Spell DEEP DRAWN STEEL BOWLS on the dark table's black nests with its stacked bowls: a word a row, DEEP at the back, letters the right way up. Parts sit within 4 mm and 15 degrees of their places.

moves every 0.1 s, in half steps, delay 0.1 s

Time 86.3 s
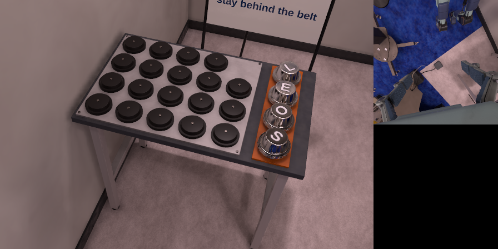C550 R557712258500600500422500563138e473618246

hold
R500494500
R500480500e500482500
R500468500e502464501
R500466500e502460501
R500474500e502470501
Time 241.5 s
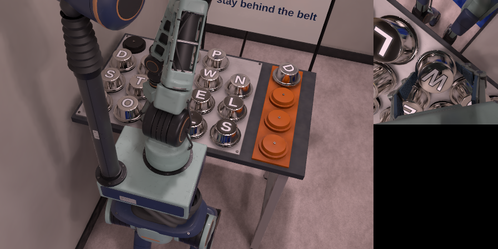C550 R486773488500600500418500442115e512622466

hold
hold
hold
R500498500
R500490500
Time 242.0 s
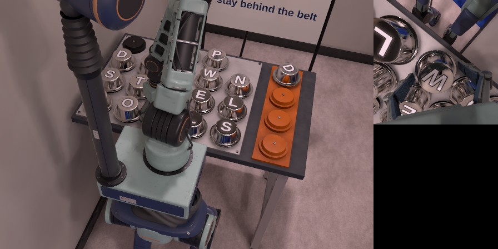C550 R486773488500600500418500442126e512622466

R500478500
R501462498500504500500
R510448503500510500500
R544448520500516500500
R581458537498524499500
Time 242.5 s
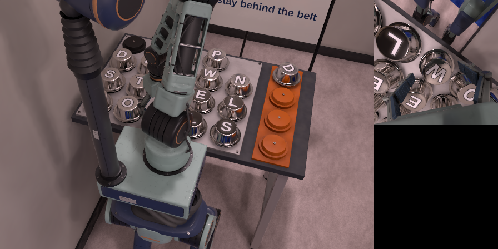C550 R490762490500600501415501448126e516617453

R606476549498530499500
R619492555500532500500
R624500554500530500500
R626500555500530500500e564528503
R624500554501530498500e560530503
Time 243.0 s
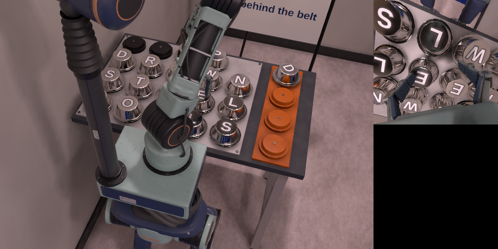C550 R520759504499600500403499474126e531621450

R624500554501532498500
R621500555501532498500
R625500557501532496500
R621500555501530496500
R623500556501530498500
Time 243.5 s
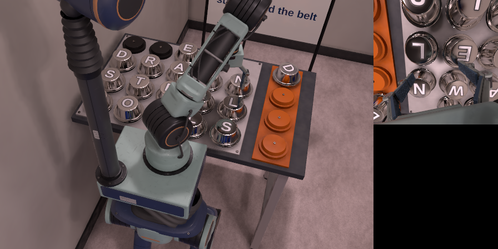C550 R554759519499600499400499503126e545631454

R621500555502530499500e547552523
R621500555502532499500e544558526
R622500554501532496500e538564532
R622500558501530496500
R621500557501530498500
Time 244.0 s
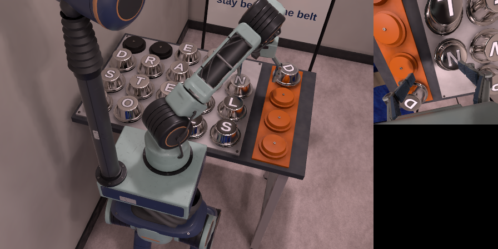C550 R587759534499600500405499532126e557649462

R615500554501530498500
R603502548501526496500
R585500543503520497500
R565500532503516497500
R549500525503512497500
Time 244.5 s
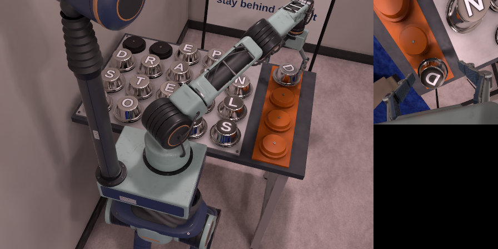C550 R612759545499600500415499552126e561674475

R530502518501508496500
hold
R505500504
hold
R501500502501500498500
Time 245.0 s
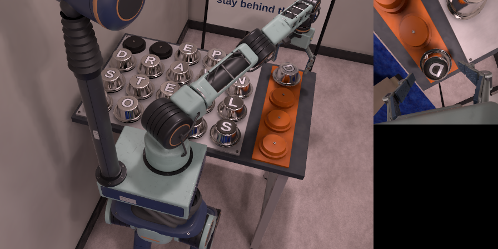C550 R617759547500600501417500555126e560683479

hold
R500500500
hold
hold
R501534498
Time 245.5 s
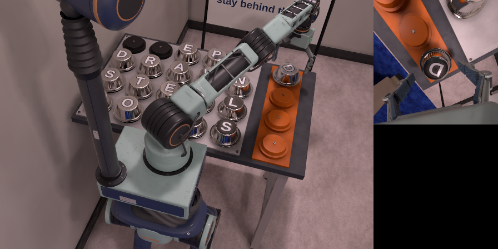C550 R617759547501600501417500555126e560682479

R501566498499498502500
R501568498
R500546500
R500522500
R501510502
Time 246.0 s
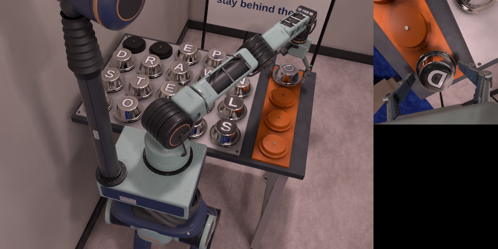C550 R617772547500600500416500554126e561689480

hold
hold
hold
R500500500501500498483
hold
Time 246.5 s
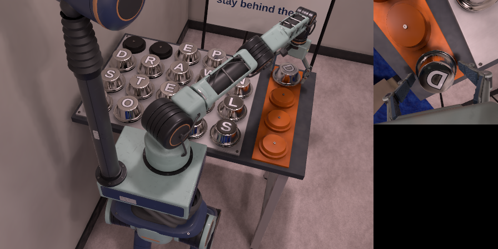C550 R617773547501600501416500554124e561689480

hold
hold
hold
R501500498500500500492
R501494498
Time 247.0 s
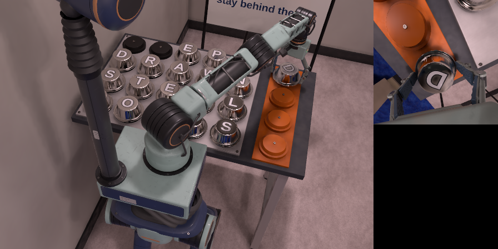C550 R617773547501600501416500554115e561688479

R500484500
R500466500
R498446499
R498440499
R500448500
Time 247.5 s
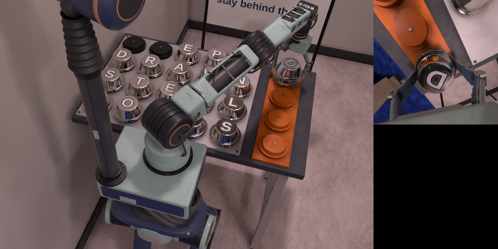C550 R617762547501600501416500554115e560682479

R500468500
R498488499
hold
R500500500
hold
R493500502
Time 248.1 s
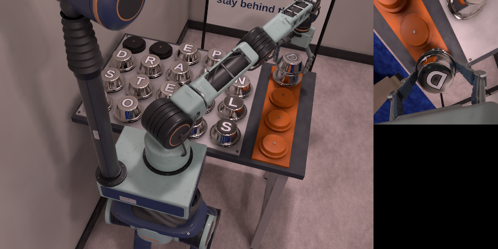C550 R617758547501600501416500554115e560681479

R479500506499496502500
R454498515498492501500
R422498524500488500500e490440493
R394498533500484500500e481430492
R378498536500480500500
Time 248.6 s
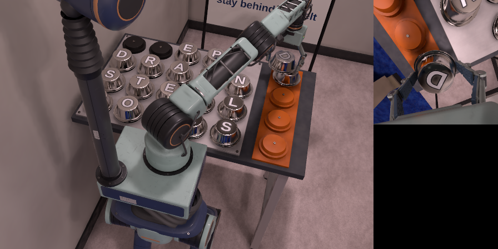C550 R604758551501600500413500548115e557669478

R373500539499478502500
R373500539499478502500
R371498540499480502500
R371498540500480500500
R371500540500478500500e460486523
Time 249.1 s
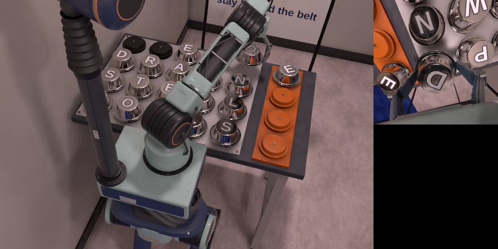C550 R569758561501600500405501531115e545658483

R371500540499478502500e459494525
R373500539501480502500e453496530
R370500542501480502500e446500532
R369500540500478500500e443508535
R373500539500478500500
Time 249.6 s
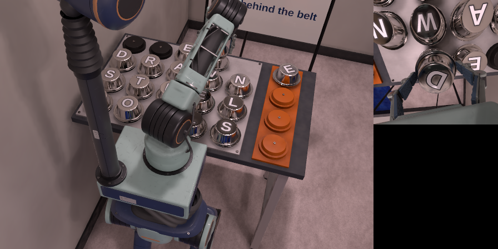C550 R534758572500600500401500511115e531658491

R371498540501478502500
R373500539501480502500
R373500539500480500500
R373500539500480500500
R371500540502480501500
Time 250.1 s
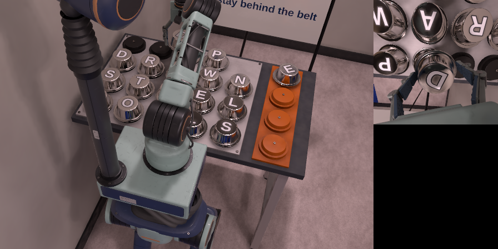C550 R500758583500600500400500491115e512665501

R373500541502478501500
R373500539504478499500
R371502538508480500500
R380510537512480502500
R405530530516482503500
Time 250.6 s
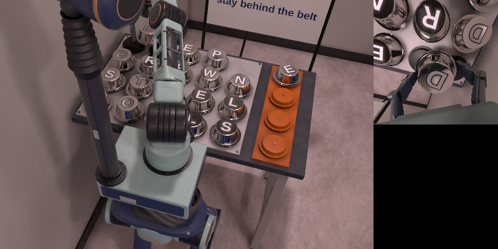C550 R465758593500600503404501472115e485682507

R437546523513488504500
R474550511508494502500
R496546505
R504538501
R502528501
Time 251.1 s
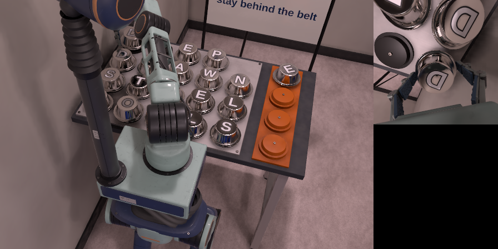C550 R454770597498599510407502464115e482688507

R501516502
R500506500
R500504500
hold
hold
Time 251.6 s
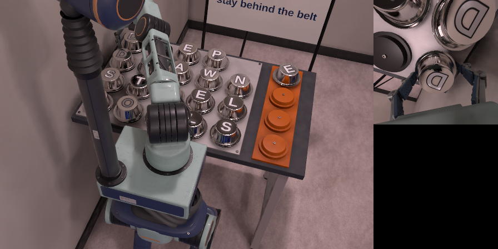C550 R454773597498599510407501464115e481689507

R500502500500500500510
hold
hold
hold
hold
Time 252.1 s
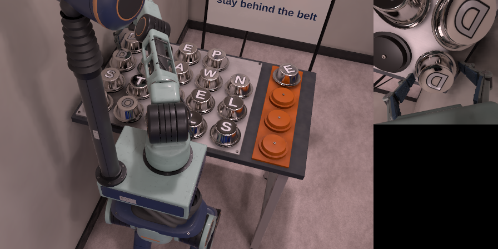C550 R454774597498599510407501464126e481689507

hold
R500494500
R500486500
R502470501
R502454501500502500500
R523446494496506499500
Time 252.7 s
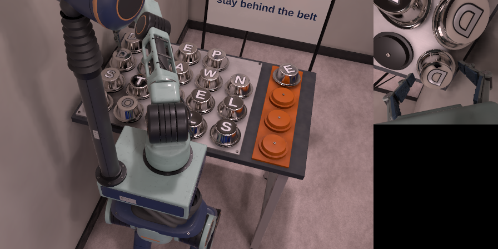C550 R454767597498599510406502465126e482686507

R560448481488512498500
R595464470484514497500e561468500
R615482464486514498500
R624494462492514500500
R627498461496516501500
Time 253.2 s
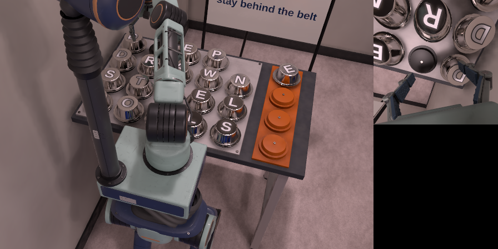C550 R479759590500600501403500476126e500673505

R627500459498516499500
R627500461500516500500
R627500459500516500500e584462465
R627498461498514499500e577476465
R627500461498514499500
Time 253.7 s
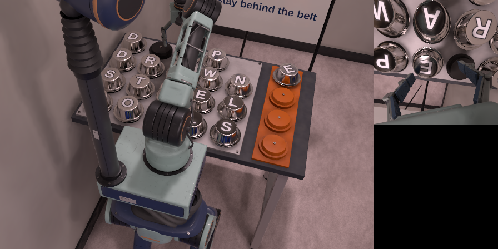C550 R513759579500600501400500491126e523661496

R625500460498516499500
R627500461500516500500
R627500461500516500500
R627500461498514499500
R627498461498514499500e555508469
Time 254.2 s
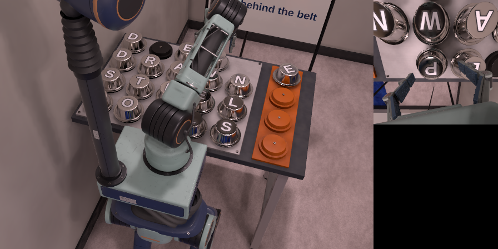C550 R547759568500600500400500505126e539658486

R627500461500516500500
R627500461500516500500
R625502460500516500500
R627500461500516500500
R627500461499514498500
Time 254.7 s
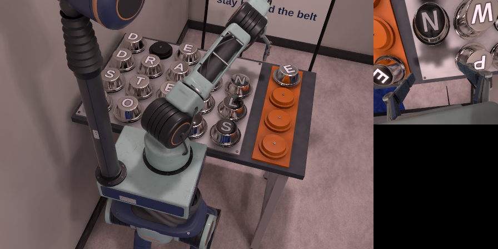C550 R582759558499600500402499520126e552663479

R627500461499514498500
R617502464500514500500
R610500467501514498500
R590500473501512498500
R560500481501508498500
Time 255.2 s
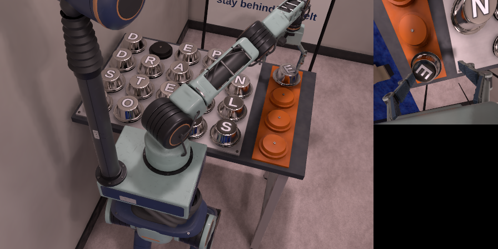C550 R612759548499600500405499532126e560678478

R532502491501504496500
R513500498
hold
hold
hold
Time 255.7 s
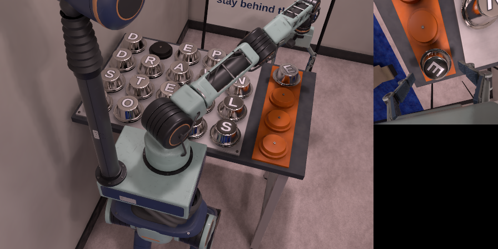C550 R617759547501600501406501534126e560681478

R500500500
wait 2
R502540501500502500500
R502576501
R501576502500502500500
R501546502
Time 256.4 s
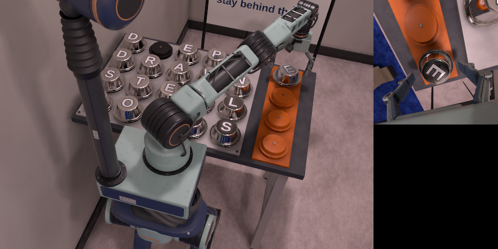C550 R617770547501600500406500535126e561687479

R502522501
R500510500
hold
hold
hold
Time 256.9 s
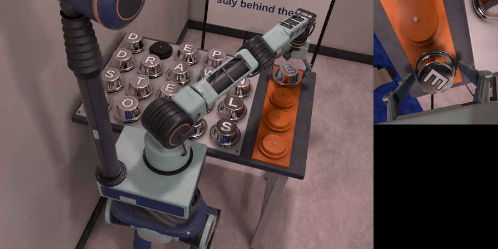C550 R617774547501600501406501535126e561689480

hold
R500500500500500500482
hold
hold
hold
hold
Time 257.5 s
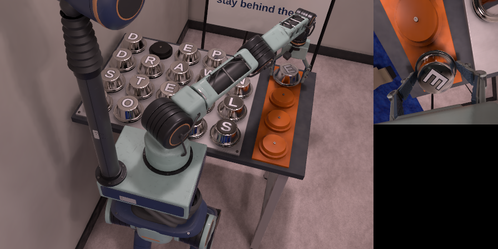C550 R617774547501600501406501535116e561689480

hold
R500494500
R500482500
R500462500
R500440500
R500434500
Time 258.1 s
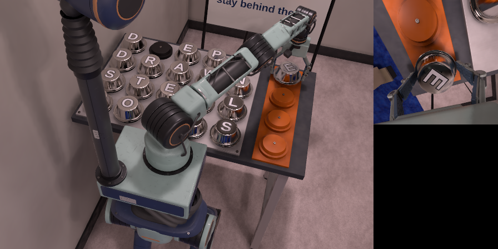C550 R617769547501600501406501535115e561684479

R500444500
R498464499
hold
hold
R500502500
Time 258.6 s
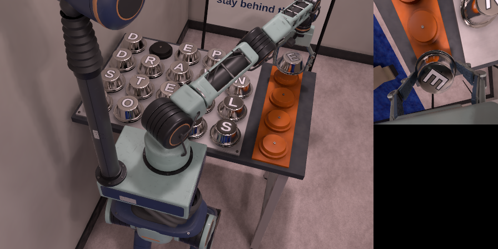C550 R617758547501600501406501535115e560681479

hold
R493498502
R479500506499502502500
R454500515499506502500e500470494
R424500525499510502500
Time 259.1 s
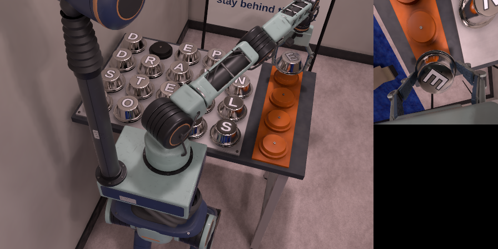C550 R614758548500600500407500536115e560678478

R398496532500514500500
R381498535500516500500
R374500537499516502500
R373500539499514502500
R373498539499514502500
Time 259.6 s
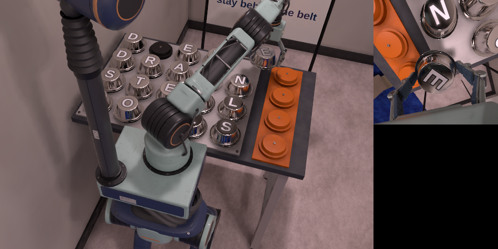C550 R584758557501600500413500549115e550661480

R373498539500516500500e453474523
R375498540500516500500
R375500540501516502500
R373500539501516502500
R373500539500516500500
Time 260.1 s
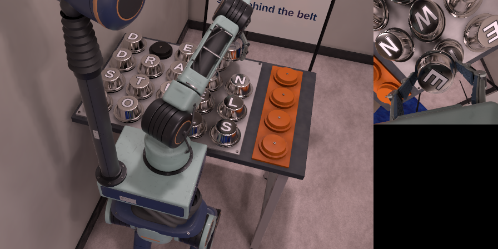C550 R549758568500600500421500561115e535656488

R375498540500514500500
R373498539501514502500
R373500539501516502500e440514532
R373500539500516500500e436522533
R376500538500516500500e429528533
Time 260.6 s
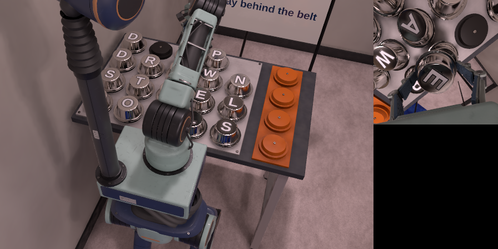C550 R515758578500600500431500573115e517659497

R373500539502516501500e425534534
R385512536502514501500
R408534529502512501500
R440550519502510501500
R472554508
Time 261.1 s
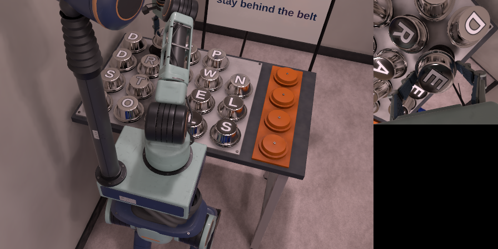C550 R485763587500600500442500581115e500671504

R495546503
R502538501
R502526501
R500516500
hold
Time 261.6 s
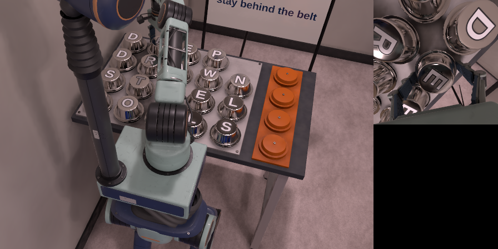C550 R484773588500600501442500582115e499676506

R500502500
hold
hold
R500502500500500500511
hold
hold
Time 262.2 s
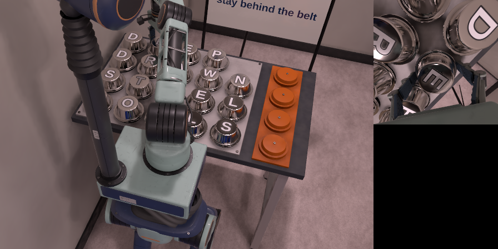C550 R484774588500600500443500582117e499676506

hold
hold
hold
R500492500
R500480500
R500460500
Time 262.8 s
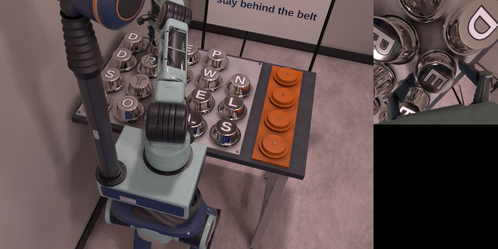C550 R484773588500600500442500582127e499675505

R501438498
R502418486
R503402461
R503398434e531388447
R505400407
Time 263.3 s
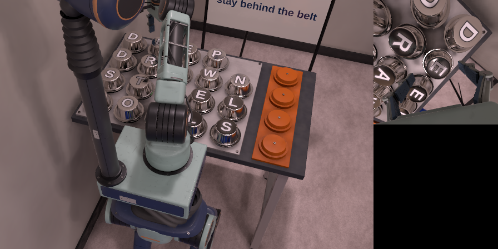C550 R484753582500600501442499582127e503654497

R507410394
R507422394
R505446416
R504470447
R502488473
